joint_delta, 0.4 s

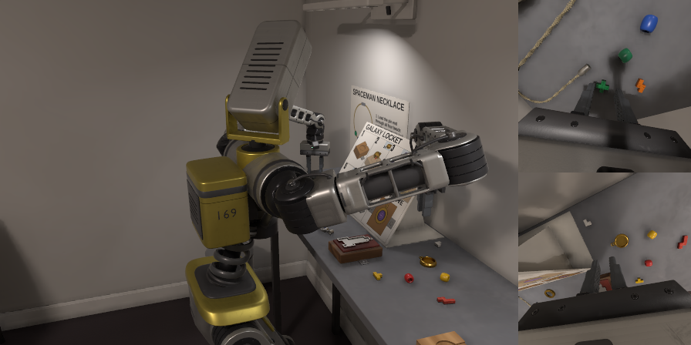R joints 112 30 -106 97 -74 77 78, 461 -88 142, 8 7 -99, -23 -97 -9, 18. L joints -63 125 24 53 -50 68 -147, 468 565 42, 0 0 -100, -79 62 0, 36. Torso joints 380. Base. Camera -283 -956 636, 30 89 -33, 94 -33 -4

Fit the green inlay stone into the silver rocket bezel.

R489491481474493478658500 B500500500
